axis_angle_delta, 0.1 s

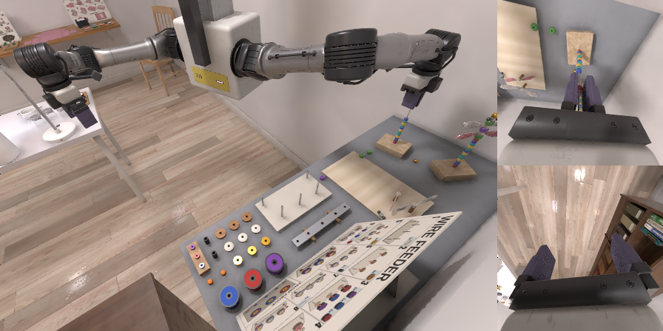R 559 -81 1087, 0 0 -100, 0 100 0, 94. L -126 705 999, 0 0 -100, -95 32 0, 12. Base. Camera 693 727 1450, -50 -48 -72, -61 79 -10

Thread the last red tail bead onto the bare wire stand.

right position: 0.0 0.0 0.0
left position: 0.0 0.0 -1.0; rotation: 0.67 0.64 -0.38 0.1; gripper: 3.5
base: 0.0 0.0 0.0
